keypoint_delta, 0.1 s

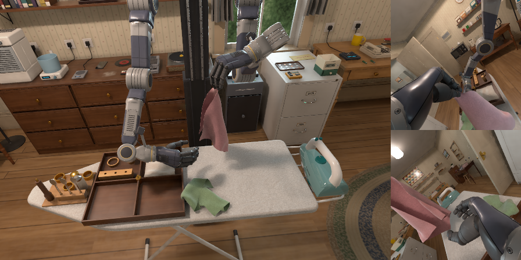R -48 627 658, 72 21 66, 68 0 -74, 44, tips 15 17 124, 21 77 125, 4 76 125, -13 77 122, -27 79 109. L 55 397 728, -41 91 -10, 88 43 23, 0, tips 13 -44 125, 22 -50 126, 4 -53 126, -13 -47 121, -27 -49 110. Base. Camera 1649, -3 64 77, 100 5 0

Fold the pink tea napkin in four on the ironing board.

R500500500503500496497500503t500500500i500500500m500500500r500500500l500500500 L500500500t505478492i498510496m501507497r500500500l500500500
